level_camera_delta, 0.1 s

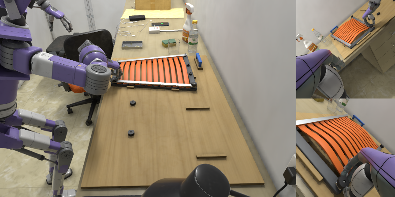R -206 655 1043, 0 100 0, 95 0 31, 16, tips 4 31 122, 23 64 125, 5 61 124, -10 43 55. L -552 495 1362, 0 100 1, -99 0 14, 96, tips 15 12 123, 21 -106 124, 4 -106 125, -13 -107 122. Base. Camera 1479, -2 61 79, 100 3 0

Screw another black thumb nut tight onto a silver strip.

R497500503500500500503t503499500i500501500m500501500r500499500 L500500500
